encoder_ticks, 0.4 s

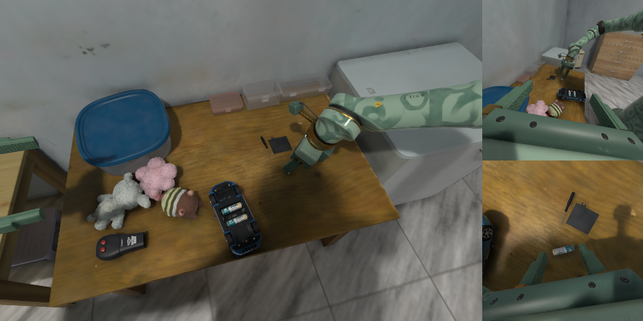R joints 106 50 -111 97 -123 48 1, 627 -234 53, 22 23 -95, 69 -73 -1, 62. L joints 31 61 -4 112 -69 72 -99, 550 236 294, 19 -95 -24, -98 -17 -9, 110. Torso joints 4. Camera 317 -16 607, 51 -13 -85, -24 -97 0
3249,2613,784,3155,649,2591,2061,62,2404,2744,2001,3322,1267,2862,924,110,4

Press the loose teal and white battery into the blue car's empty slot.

3240,2609,784,3147,645,2583,2061,62,2405,2743,2001,3322,1267,2862,924,110,4
